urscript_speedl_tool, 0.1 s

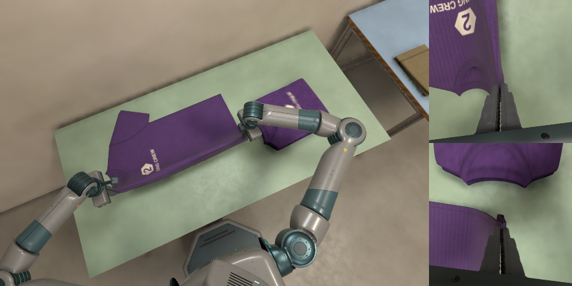R 106 1099 423, -2 100 5, 40 6 -91, 4. L -473 1099 166, -2 100 5, 41 6 -91, 4. Base. Camera 1234, -3 94 33, 100 3 0

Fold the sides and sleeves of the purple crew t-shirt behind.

speedl(in_tool([-0.001, 0.072, 0.054, 0.00, 0.00, 0.00]), a=5) # right
rq_move(254) # right
speedl(in_tool([0.001, 0.078, 0.062, 0.00, 0.00, 0.00]), a=5) # left
rq_move(254) # left
set_base([0.000, 0.000, 0.00])
